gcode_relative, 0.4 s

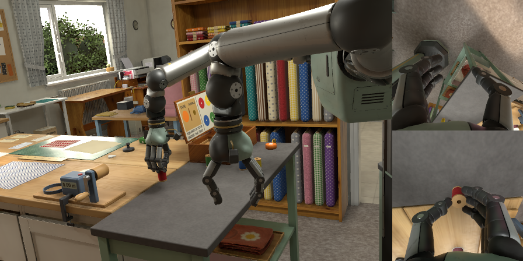R 666 -183 80, 1 4 -100, 43 90 4, 24, tips 0 -19 143, 23 16 145, 0 23 147, -23 16 145. L 428 360 177, -2 0 -100, 100 -5 -2, 59, tips 0 39 145, 23 -37 147, 0 -38 147, -23 -38 147. Base. Camera 452 1180 526, 6 -97 -23, -99 -3 -10

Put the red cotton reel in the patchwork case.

T1 G91 G1 X-29.3 Y-53.7 Z63.1 A-0.2 B-0.3 C14.8 S9.2
T1 M100 (index) 0.0 -1.2 0.5
T1 M100 (ring) 0.0 -1.0 0.1
T2 G91 G1 X-0.3 Y-0.2 Z0.2 A0.0 B0.0 C0.0 S59.9
